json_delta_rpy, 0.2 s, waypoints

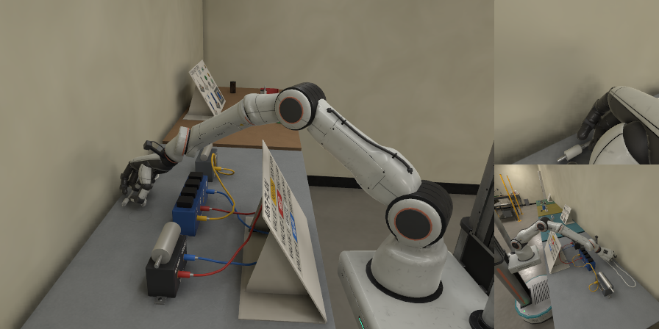R 806 -418 881, 42 32 -85, 61 -79 0, 22, tips 24 36 155, 24 97 157, 9 61 105, -14 57 94, -30 56 85. Base. Camera 479 699 1509, -5 -91 -41, -100 4 3

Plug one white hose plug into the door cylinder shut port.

{"arm": {"position": {"x": 3.4, "y": -0.6, "z": -5.2}, "thumb": {"thumb_x": -0.1, "thumb_y": 0.3, "thumb_z": 0.2}, "index": {"index_x": -0.2, "index_y": 0.0, "index_z": -0.1}, "middle": {"middle_x": 0.0, "middle_y": 0.5, "middle_z": -0.6}, "ring": {"ring_x": 0.0, "ring_y": 0.0, "ring_z": 0.1}, "little": {"little_x": 0.3, "little_y": 0.0, "little_z": 0.1}}, "base": {"forward": 0.1, "left": 0.1, "turn_left": 0.0}}
